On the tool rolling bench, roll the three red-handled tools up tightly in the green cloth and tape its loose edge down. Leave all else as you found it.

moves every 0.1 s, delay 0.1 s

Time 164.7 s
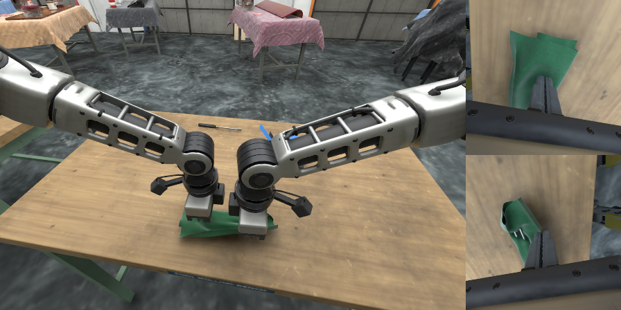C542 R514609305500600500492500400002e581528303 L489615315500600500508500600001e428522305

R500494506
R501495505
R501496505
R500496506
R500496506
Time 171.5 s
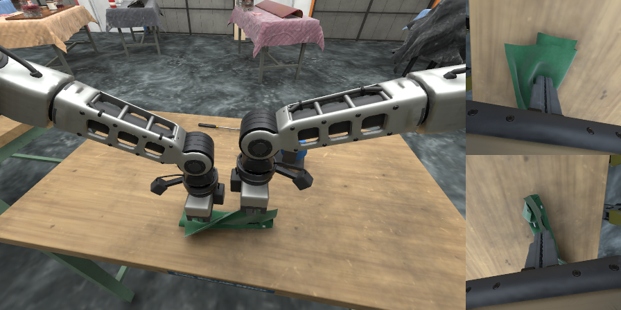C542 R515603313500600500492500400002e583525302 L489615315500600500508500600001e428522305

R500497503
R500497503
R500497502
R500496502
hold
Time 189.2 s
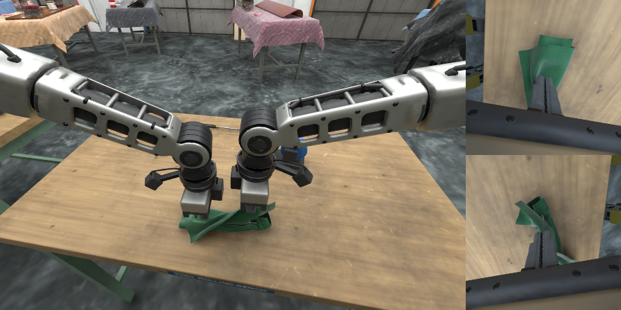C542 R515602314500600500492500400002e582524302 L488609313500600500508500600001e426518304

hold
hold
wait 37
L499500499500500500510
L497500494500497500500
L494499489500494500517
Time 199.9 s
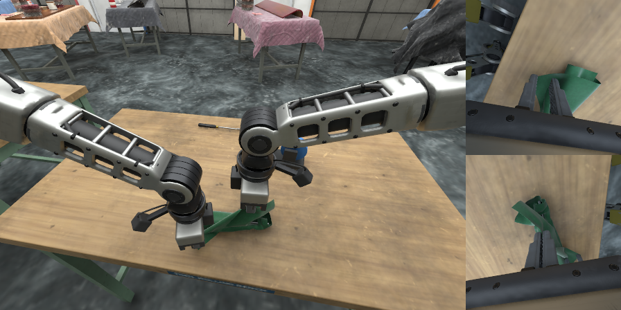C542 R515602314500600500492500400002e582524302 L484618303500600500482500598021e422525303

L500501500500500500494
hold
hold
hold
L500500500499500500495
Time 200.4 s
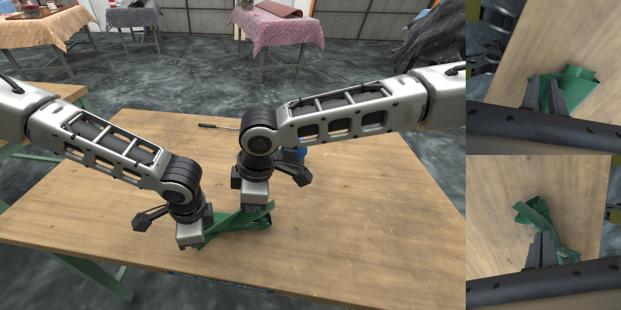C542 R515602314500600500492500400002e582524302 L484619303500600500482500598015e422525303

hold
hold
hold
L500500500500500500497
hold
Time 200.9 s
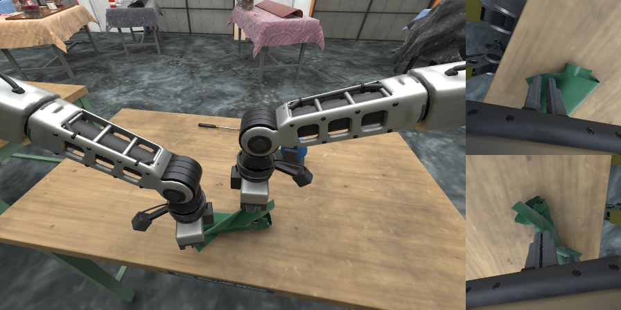C542 R515602314500600500492500400002e582524302 L484619303500600500482500598004e422525303

hold
hold
L500501500500500500497
hold
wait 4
L500497500500497500500
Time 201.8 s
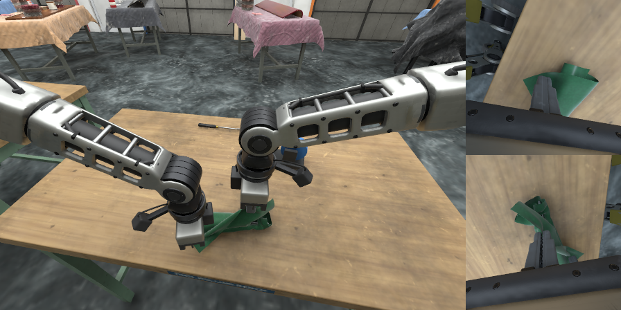C542 R515602314500600500492500400002e582524302 L484619303500600500482500598000e422525303

L500495500500493500500
L501495499500492500500
L502496498500492500510
L502497498500489500500
L502499498500486500516
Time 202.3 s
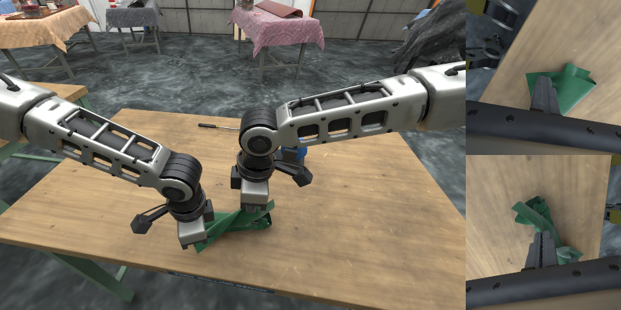C542 R515602314500600500492500400002e582524302 L484616302500600500469500595010e422525303

L502500498500485500500
L503500498500485500509
L502499498500485500500
L501500499500486500500
L501502499500492500500
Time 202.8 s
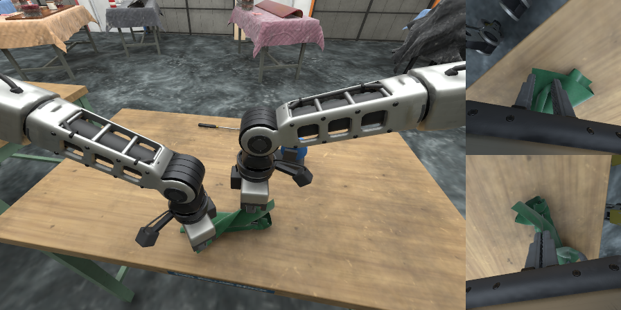C542 R515602314500600500492500400002e582524302 L485616301500600500443500582027e422526303

L500503500
L500505500
L500506500500500500500
L500505500e503500501
L500504501
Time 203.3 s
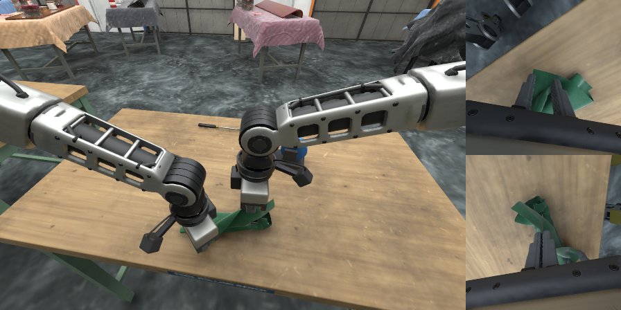C542 R515602314500600500492500400002e582524302 L485618301500600500439500579027e423527304

hold
hold
L499502500500500500496
hold
hold
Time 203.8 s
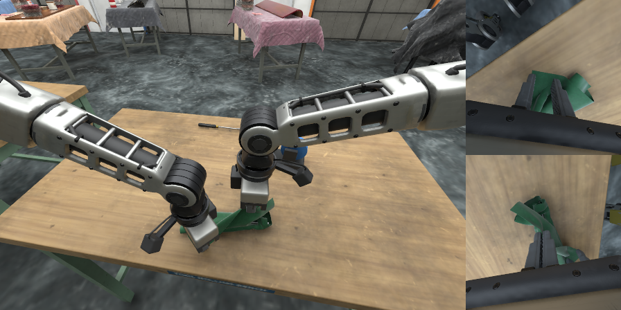C542 R515602314500600500492500400002e582524302 L485618302500600501439500579023e423527304

hold
L500502499499500500496
hold
hold
L499502499500500500496
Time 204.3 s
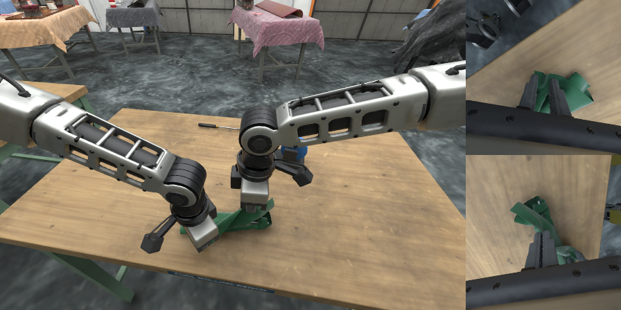C542 R515602314500600500492500400002e582524302 L485618302500600500439500579019e423527304

hold
hold
L500502499499500500496
hold
hold
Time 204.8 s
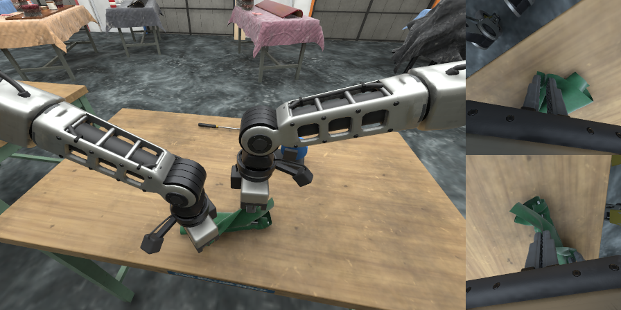C542 R515602314500600500492500400002e582524302 L485618302500600501439500579012e423527304

L499502499499500500497
hold
hold
L500502499500500501497
hold
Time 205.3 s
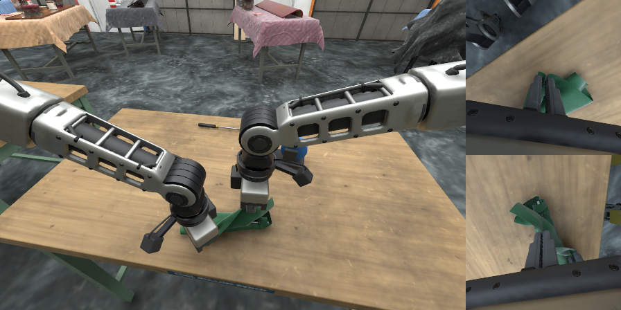C542 R515602314500600500492500400002e583524302 L485618301500600501439500579002e423527304

L499502499499500500505
hold
L499502500500500500497
hold
hold
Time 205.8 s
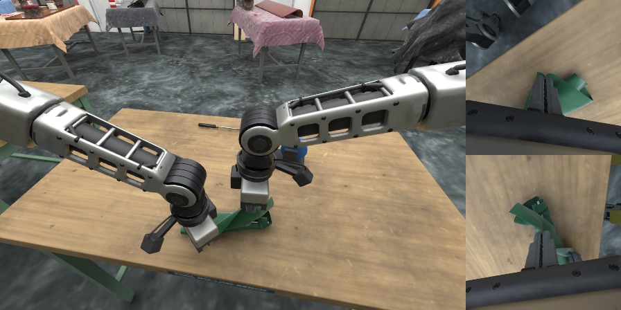C542 R515602314500600500492500400002e582524302 L485618302500600501439500579002e423527304

hold
hold
L499502499499500500504
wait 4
L498497500500504501500
R500499501 L498491500500508501500
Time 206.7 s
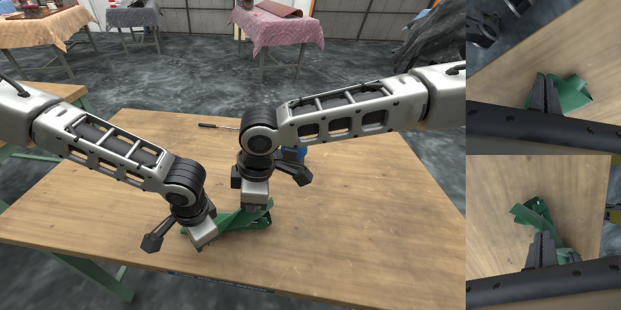C542 R515602314500600500492500400002e582524302 L485618301500600500441500581002e423526304

L498488501500509500500
L498488503500509500500
L498489504500509500500
L498489504500509500500
L497489505500509500500
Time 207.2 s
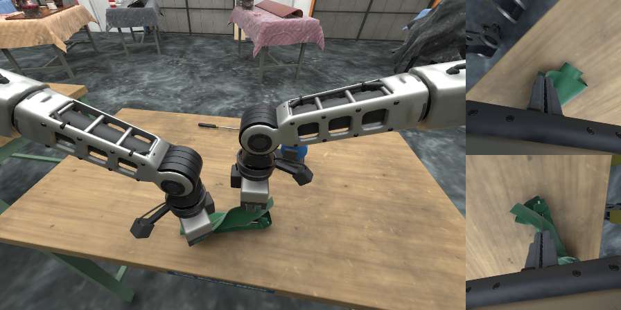C542 R515602314500600500492500400002e582524302 L484611303500600500456500590002e420522302

L497489507500510500500
R500500502 L497488508500510500500
R500499503 L496487509500510500500e496490496
R500499503 L496487511500510500500
R500500504 L497489511500510500500
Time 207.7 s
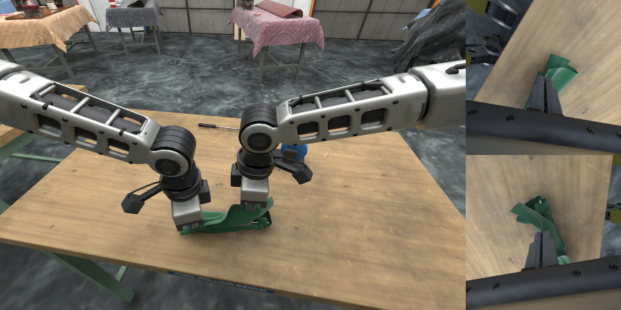C542 R515602315500600500492500400002e582524302 L482605307500600500474500597002e417518300

R501500505 L498492512500510500500
R501500505 L498494513500510500500
R500501505499500500500 L498495513499509500500
R500501505498500500500 L498496514498508500500
R500502507497500500500 L498498515497508500500
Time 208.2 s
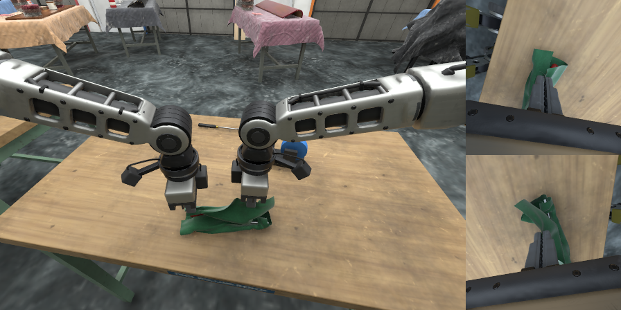C542 R515602318500600498492498400002e582525302 L481601315500600498492502600002e416517299

R500503507497500500500 L498499516497508500500
R500504507497500500500 L499499517497508500500
R501504508498500501500 L499498517497508500500
R501505508498500501500 L499498516498508500500
R502505507497500500500 L500499516498507501500e508501504
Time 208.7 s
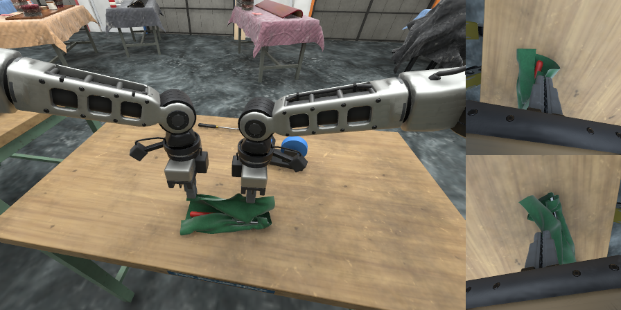C542 R515604322499600493492493401002e581528303 L480600324500600493508507599002e418520301

R501505506494500500500 L501501515495506501500e512503506
R500505506493500501500 L500503513492504501500e513507507
R500507506492500501500 L501507513492503501500
R500507506492500500500 L502509513492503502500
R500508507492500500500 L501511513492503502500
